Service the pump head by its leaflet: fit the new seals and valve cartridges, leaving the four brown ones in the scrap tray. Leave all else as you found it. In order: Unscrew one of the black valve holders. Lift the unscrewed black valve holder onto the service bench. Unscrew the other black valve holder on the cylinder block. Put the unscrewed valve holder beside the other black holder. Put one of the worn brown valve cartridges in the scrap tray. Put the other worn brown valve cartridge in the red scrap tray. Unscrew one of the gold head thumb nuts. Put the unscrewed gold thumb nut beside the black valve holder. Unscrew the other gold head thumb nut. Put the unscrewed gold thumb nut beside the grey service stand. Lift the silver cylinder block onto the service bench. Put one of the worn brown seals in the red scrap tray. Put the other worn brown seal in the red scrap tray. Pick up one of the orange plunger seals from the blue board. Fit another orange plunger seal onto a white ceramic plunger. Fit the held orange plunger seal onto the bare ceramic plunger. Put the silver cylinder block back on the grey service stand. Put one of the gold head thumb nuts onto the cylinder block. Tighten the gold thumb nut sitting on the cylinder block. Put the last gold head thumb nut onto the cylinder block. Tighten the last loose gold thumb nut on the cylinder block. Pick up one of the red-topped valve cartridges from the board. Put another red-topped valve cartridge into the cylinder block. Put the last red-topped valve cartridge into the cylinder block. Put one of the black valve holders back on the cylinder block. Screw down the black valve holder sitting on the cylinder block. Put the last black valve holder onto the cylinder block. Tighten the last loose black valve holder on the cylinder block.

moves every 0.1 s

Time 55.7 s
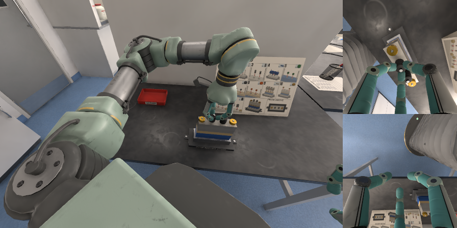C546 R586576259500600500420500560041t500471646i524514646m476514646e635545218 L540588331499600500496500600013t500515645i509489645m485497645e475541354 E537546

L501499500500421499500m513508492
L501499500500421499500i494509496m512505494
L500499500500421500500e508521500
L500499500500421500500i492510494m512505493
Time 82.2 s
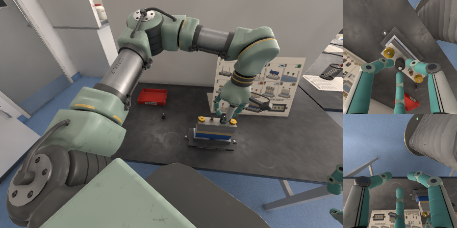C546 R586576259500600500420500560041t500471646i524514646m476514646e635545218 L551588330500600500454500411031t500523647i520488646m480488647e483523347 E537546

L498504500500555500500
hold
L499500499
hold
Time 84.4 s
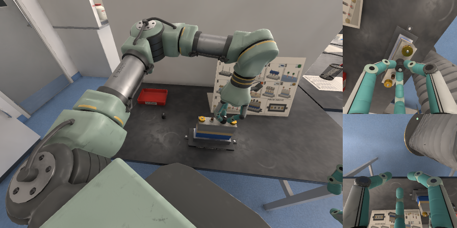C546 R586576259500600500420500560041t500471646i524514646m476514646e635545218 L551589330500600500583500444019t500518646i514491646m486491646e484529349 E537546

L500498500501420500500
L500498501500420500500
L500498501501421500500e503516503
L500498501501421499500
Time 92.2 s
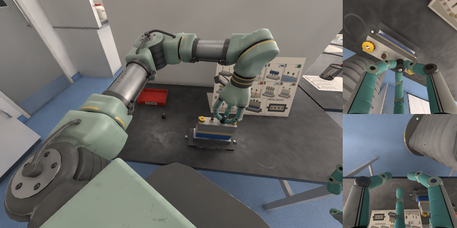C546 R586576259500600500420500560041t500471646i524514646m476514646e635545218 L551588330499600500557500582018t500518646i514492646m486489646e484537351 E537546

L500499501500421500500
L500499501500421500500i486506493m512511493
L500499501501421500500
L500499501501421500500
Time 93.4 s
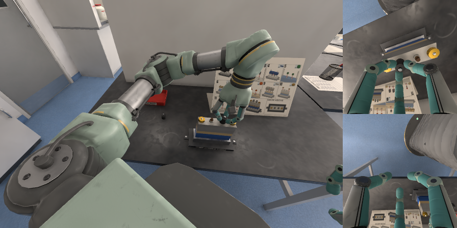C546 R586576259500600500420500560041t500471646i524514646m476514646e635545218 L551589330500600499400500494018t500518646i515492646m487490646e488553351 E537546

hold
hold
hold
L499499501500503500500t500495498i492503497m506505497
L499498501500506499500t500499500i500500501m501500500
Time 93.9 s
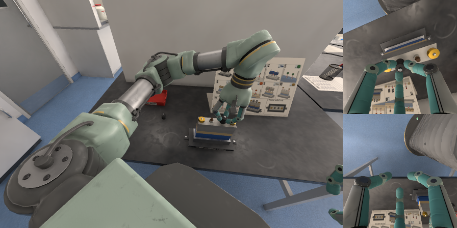C546 R586576259500600500420500560041t500471646i524514646m476514646e635545218 L551589330500600500400499493018t500518646i514492646m487490646e489553351 E537546

L499496501500516499500t500501500i501499500m499499500
L499494500500529500500t500503500i502499500m498499500
L499492500500548500500t500504500i503498499m497498500
L499492499500563500500i502499499
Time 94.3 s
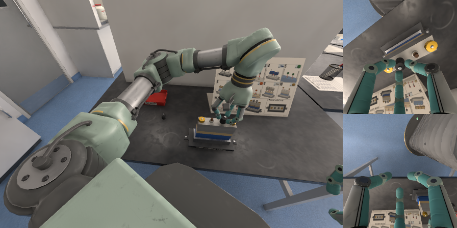C546 R586576259500600500420500560041t500471646i524514646m476514646e635545218 L551588330500600500402500521024t500522646i517490647m485489646e488550351 E537546

L498494499500573500500t500500499m498499500
L498496499500577500500t500499500i502499500m497499500
L498498499500579500500t500499500m497500500
L499499499500580500500t500501500
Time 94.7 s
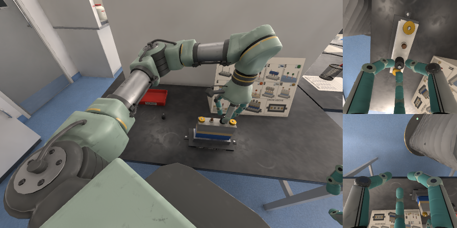C546 R586576259500600500420500560041t500471646i524514646m476514646e635545218 L551587330499600500440500580028t500522646i519489646m482488646e486543351 E537546

L499499499500580500500t500501500e496487499
L499499499500580500500
L498498499500580500500
L498498500499580500500
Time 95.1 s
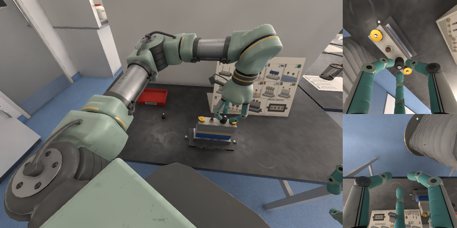C546 R586576259500600500420500560041t500471646i524514646m476514646e635545218 L551586329499600501535500594030t500523646i520489647m480488647e485537351 E537546

L498498500499580500500
L499499500499579500500
L499499500500579499500
L499499499500580499500
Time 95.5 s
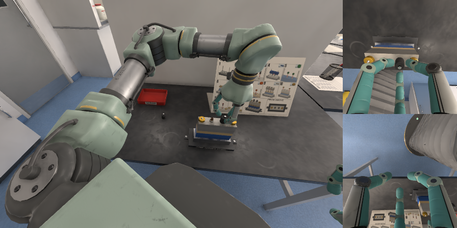C546 R586576259500600500420500560041t500471646i524514646m476514646e635545218 L551586330499600500590501543030t500523646i520489647m480488647e484532350 E537546

L499498499500580499500
L498498499500580500500
L498498500500580500500
L498499500500580500500
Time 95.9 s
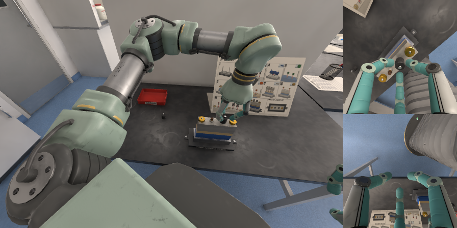C546 R586576259500600500420500560041t500471646i524514646m476514646e635545218 L551586329500600500590500457030t500523646i520489647m480488647e483527349 E537546

L499499500500580500500
L499499499500580500500
L499501499500580500500e501495498
L499503499500580500500
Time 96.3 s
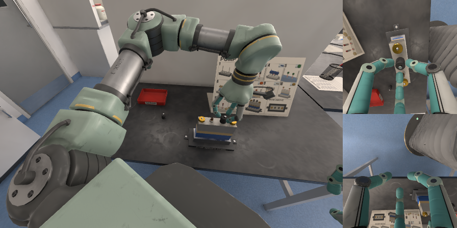C546 R586576259500600500420500560041t500471646i524514646m476514646e635545218 L551586330500600500512500401030t500523646i520489647m480488647e483524347 E537546

L499505499500580500500
L499505499500576500500
L499504499500555500500
L499501499499531500500
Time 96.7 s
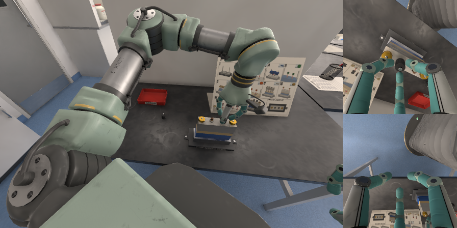C546 R586576259500600500420500560041t500471646i524514646m476514646e635545218 L551588330500600500441500419030t500523646i520489647m480488647e483523347 E537546

hold
L499499500500504500500
hold
hold
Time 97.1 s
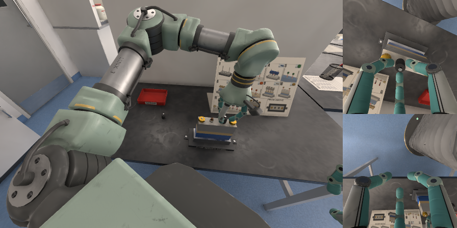C546 R586576259500600500420500560041t500471646i524514646m476514646e635545218 L551588330500600500427500431030t500523646i520489647m480488647e483522347 E537546

L499499499
L499499499500499500500t500496500i496502500m504503500
L499499499500497500500
L499499500500495500500t500496500i496502500m504503500
L499499500500494500500t500496500i496502500m505503500
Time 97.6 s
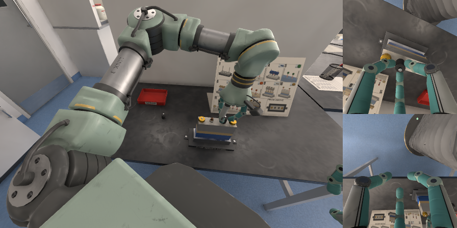C546 R586576259500600500420500560041t500471646i524514646m476514646e635545218 L551588329500600500429500429023t500520646i517490647m483490647e483523347 E537546

L499499500500487499500t500501500i496502500
L499499500500475499500t500501500i498501500m500500499
L499499500500458500500t500495498i495503497m505503497
L499499499500442500500t500490496i490505494m510507494
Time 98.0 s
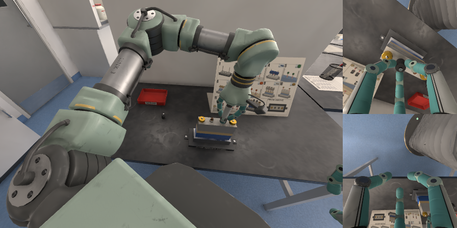C546 R586576259500600500420500560041t500471646i524514646m476514646e635545218 L551588330500600500448500415021t500520647i515492647m485490647e483523347 E537546

L498499499500431500500t500487494i486507492m514510492
L498499499500425500500t500488495i487506493e501513504
L499498500500422500500
L499498499500421500500m513510493
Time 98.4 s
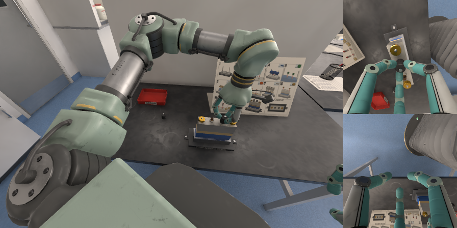C546 R586576259500600500420500560041t500471646i524514646m476514646e635545218 L551588330500600500524500403018t500518646i514492646m486490646e483526348 E537546

L499498499500421500500t500490496
L499498499501421500500
L499498499500421500500
L500499499501421500500
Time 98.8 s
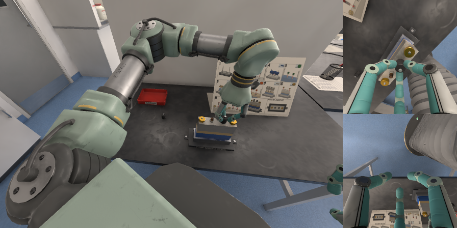C546 R586576259500600500420500560041t500471646i524514646m476514646e635545218 L551588330500600500590500456018t500518646i514492646m485490647e484529349 E537546

L500498499500421500500m512511492
L500498499501421500500e503516503
L500498499500421500500
L500498499501421500500
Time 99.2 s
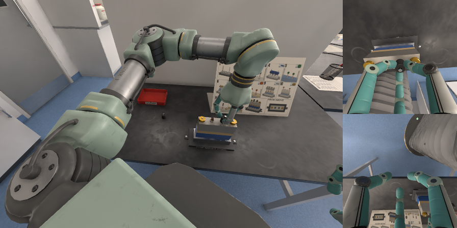C546 R586576259500600500420500560041t500471646i524514646m476514646e635545218 L551588329499600500591500541018t500518646i514491646m485490646e484534350 E537546

L500498500501421500500
L500498500501421500500
L500498500500421500500m512512492
L500498500500421499500
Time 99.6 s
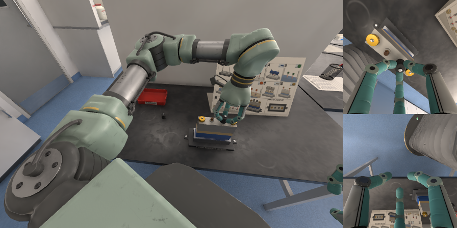C546 R586576259500600500420500560041t500471646i524514646m476514646e635545218 L551588329499600500527500596018t500518646i514492646m485490646e485539351 E537546

L500498501500421500500e507521501
L500498501501421500500
L500498501501421500500
L500498501501421500500
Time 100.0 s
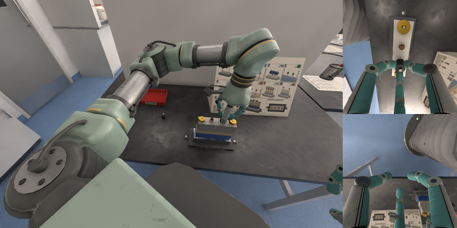C546 R586576259500600500420500560041t500471646i524514646m476514646e635545218 L551588330499600500443500582018t500518646i514492646m485491646e486545352 E537546

L500499500500421500500
L499499500500421500500
L499498500500434500500
L499497501500458500500
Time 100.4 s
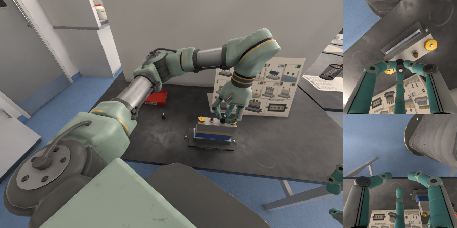C546 R586576259500600500420500560041t500471646i524514646m476514646e635545218 L551588330500600499402500520018t500518647i513492645m485492646e488551351 E537546

L499496500t500489495i489506495
L499494500
L499491499501498500500i492505496m510507495
L499489499i490506495m512504495
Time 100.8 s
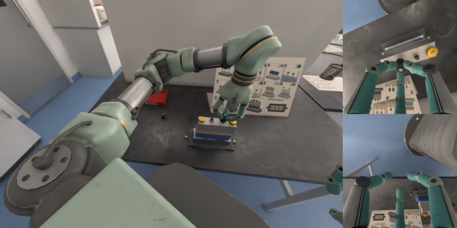C546 R586576259500600500420500560041t500471646i524514646m476514646e635545218 L551587330500600499400500494013t500516646i511493645m487495645e488551351 E537546

L499487499i490507494
L499487499m513506493
L499489500
L498493500
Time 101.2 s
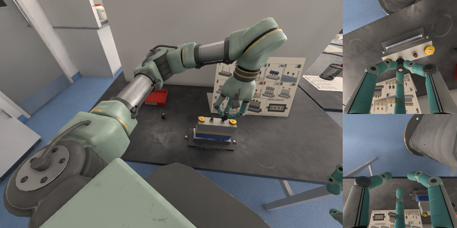C546 R586576259500600500420500560041t500471646i524514646m476514646e635545218 L551583330500600500400500494015t500517646i512492645m486493646e489548351 E537546

L498496500
hold
hold
Li488507493m513509492
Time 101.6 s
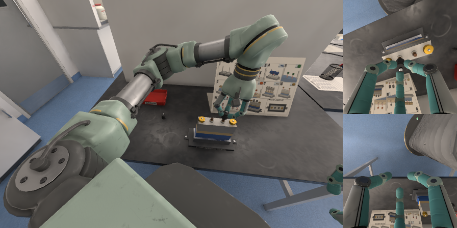C546 R586576259500600500420500560041t500471646i524514646m476514646e635545218 L551582330500600500400500494018t500519647i513492646m485492646e489547351 E537546

L499497499
L499490499500503500500
L498481499500507500500
L492471501500515500500
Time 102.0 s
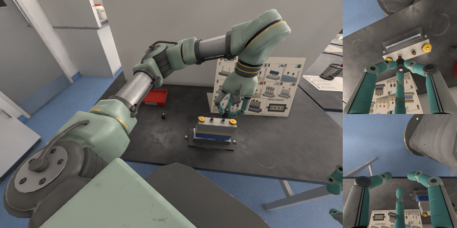C546 R586576259500600500420500560041t500471646i524514646m476514646e635545218 L551579330500600500400500498018t500519647i513492646m485492646e489545350 E537546

L482467504500522500500
L464482511500528500500e462480508
L446504517500531500500e443496513
L434523521499532500500
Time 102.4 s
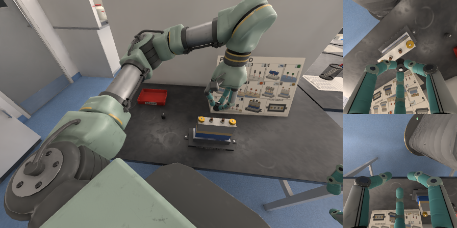C546 R586576259500600500420500560041t500471646i524514646m476514646e635545218 L539575334500600500404500528018t500519647i513492646m485492646e479538353 E537546

L429530522499532500500
L428532521499532500500i487507493m514510492
L429532520500532500500
L430533519500532500500
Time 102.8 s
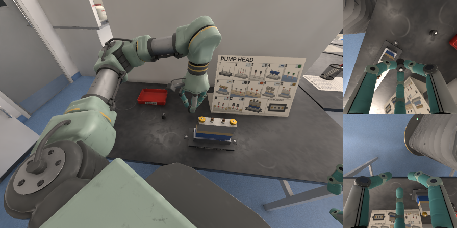C546 R586576259500600500420500560041t500471646i524514646m476514646e635545218 L517585341500600500420500560018t500519647i513491646m485493646e454544355 E537546

L430533519500532500500
L430534519500532501500
L429534520500532501500
L429533520500532501500
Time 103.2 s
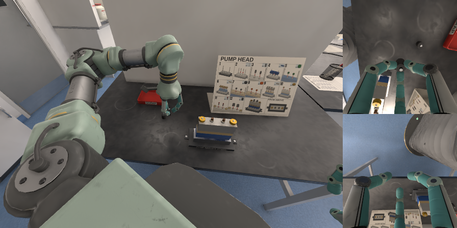C546 R586576259500600500420500560041t500471646i524514646m476514646e635545218 L495597347500600499446500584018t500519647i513491646m485493646e428549350 E537546

L431534519500532500500
L443540516500531500500
L459546512501529500500
L476546506501524500500
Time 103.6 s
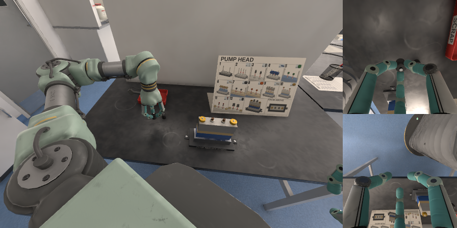C546 R586575259500600500420500560041t500471646i524514646m476514646e636545218 L479608353500600499474501596018t500519647i512491646m485493646e409553341 E537546

L488542502501519500500i488507493m514511491
L495531499
L498522498
L499512499
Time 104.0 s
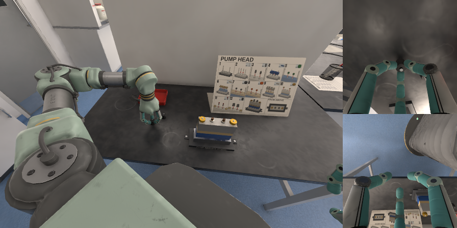C546 R586576259500600499420500560041t500471646i524514646m476514646e635545218 L475621353500600500490500600018t500519647i512492645m484493646e406557339 E537546

hold
hold
hold
hold
Lt500494498i494504497m508506496
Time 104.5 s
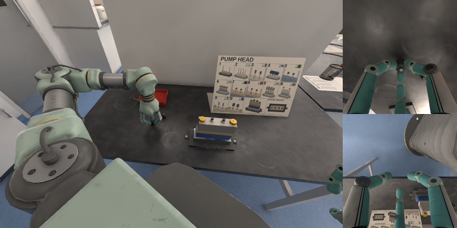C546 R586576259500600500420500560041t500471646i524514646m476514646e635545218 L475622353500600500490500600018t500519647i512491645m484493646e406557339 E537546

Lt500501500i499500500m500500501
Lt500502500i501499500m499499500
Lt500503500i502499500m498499500
Lt500503500i503498500m497498500
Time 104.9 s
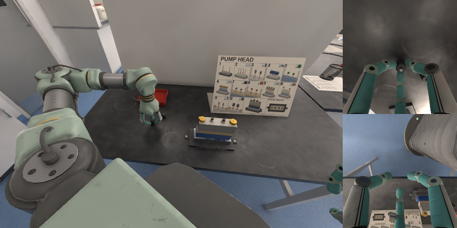C546 R586576259500600500420500560041t500471646i524514646m476514646e635545218 L475622353500600500490500600023t500522647i514490646m482492647e406557339 E537546

Lt500507500i509495500m493496500
Lt500507500i510495501m492494500
L500498498i509496501m494495500
hold
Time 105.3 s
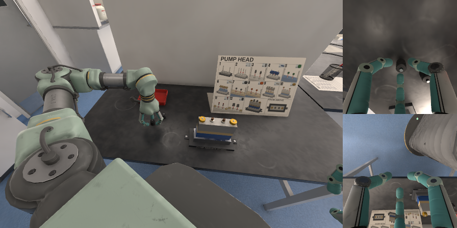C546 R586576259500600500420500560041t500471646i524514646m476514646e635545218 L475622353500600500490500600041t500529647i523486646m475486647e406557339 E537546

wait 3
L500498499
L500496499
L500493499
L500491500
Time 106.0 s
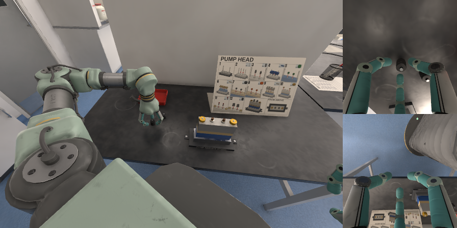C546 R586576259500600500420501560041t500471646i524514646m476514646e635545218 L475621353500600500490500599042t500529647i525485647m474486647e406557339 E537546

L501488500
L501485499
L501486499
L500490498
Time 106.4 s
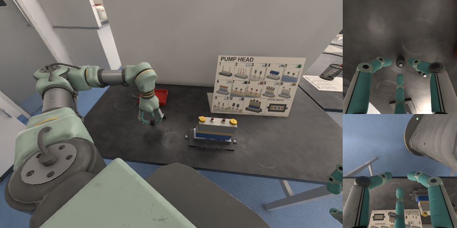C546 R586576259500600500420501560041t500471646i524514646m476514646e635545218 L475617353500600500490500599042t500529647i525485647m474486647e406556339 E537546

hold
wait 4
L501498499
hold
hold
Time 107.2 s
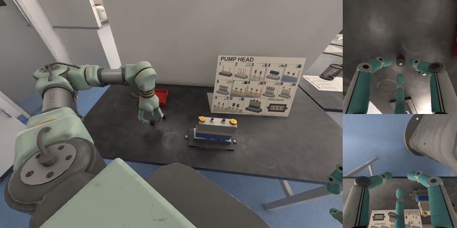C546 R586576259500600500420500560041t500471646i524514646m476514646e635545218 L476617353500600500490500599042t500529647i525485647m474486647e406556339 E537546

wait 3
L500498499
L500491499
L500482499
L501469500
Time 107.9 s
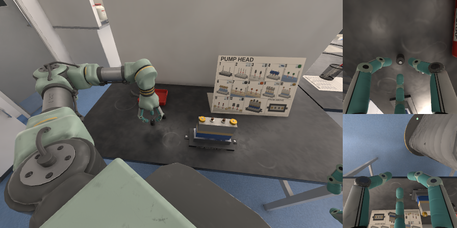C546 R586576259500600500420501560041t500471646i524514646m476514646e635545218 L476615353500600500490500599042t500529647i525485647m474486647e406555339 E537546

L502458501
L504443503
L506433504
L507428504
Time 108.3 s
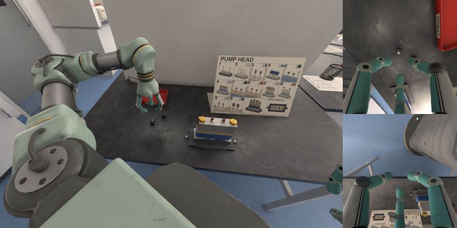C546 R586576259500600500420501560041t500471646i524514646m476514646e635545218 L477596355500600500490500599042t500529647i525485647m474486647e408551340 E537546

L506430504
L505441504
L504454503
L502472502
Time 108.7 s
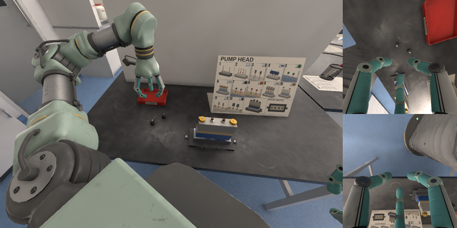C546 R586576259500600500420501560041t500471646i524514646m476514646e635545218 L478578356500600500490500600042t500529647i525485647m474486647e413543342 E537546

hold
hold
L500498499
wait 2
Lt500503501i503499501m498498501
Lt500515504i514493504m487492504
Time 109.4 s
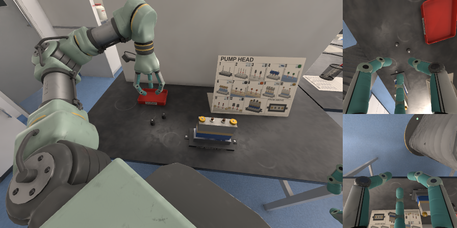C546 R586576259500600500420500560041t500471646i524514646m476514646e635545218 L478576357500600500490500599043t500530647i525485647m474486647e414541343 E537546

Lt500532504i530483504m471483504
Lt500541501i539477500m461477500
Lt500536496i534480496m466480496
Lt500524495
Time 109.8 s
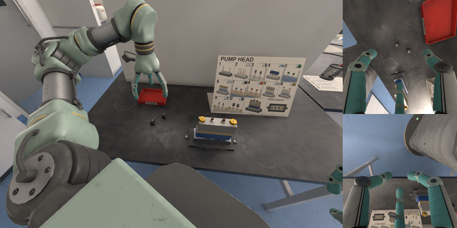C546 R586576259500600500420500560041t500471646i524514646m476514646e635545218 L478576357500600500490500599127t500571650i562464650m438464650e414541343 E537546

hold
hold
hold
L501498498t500499500i500501500m500500499
